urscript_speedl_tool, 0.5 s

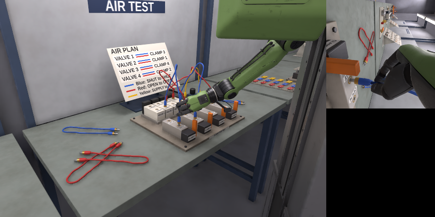R 72 390 870, -70 55 45, -60 -13 -79, 0, tips 21 39 124, 21 57 125, 6 33 91, -11 44 114. Base. Camera 1361, 0 39 92, 100 0 0

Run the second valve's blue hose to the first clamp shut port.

speedl(in_tool([-0.003, 0.001, -0.002, 0.00, 0.00, 0.00]), a=5)
rq_move(255)
set_thumb([0.000, 0.000, 0.000])
set_index([0.000, 0.000, 0.000])
set_middle([0.000, 0.000, 0.000])
set_ring([0.000, 0.000, 0.000])
set_base([0.000, 0.000, 0.000])
